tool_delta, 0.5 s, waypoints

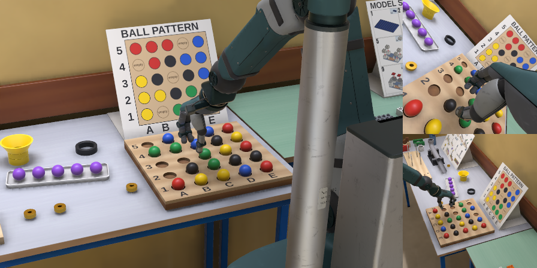R -12 708 1386, -1 100 2, -50 -2 87, 40, tips 15 19 124, 24 74 125, 6 74 125. Base. Camera 1570, 0 44 90, 100 -1 0

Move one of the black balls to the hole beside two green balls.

R501500535500500500501t500500500i500500500m500499500 B500500500
